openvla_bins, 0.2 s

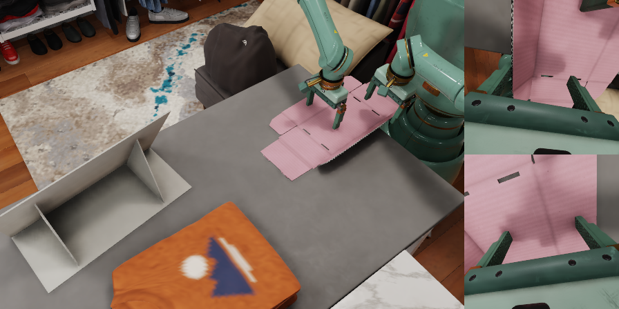R 277 -127 1266, 0 63 78, -56 -65 52, 110. L 435 -138 1208, -6 56 83, -57 -70 43, 94. Base. Camera 925, 0 -62 -78

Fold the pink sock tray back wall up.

128 128 128 128 128 128 255 128 128 128 128 128 128 219 128 128 128
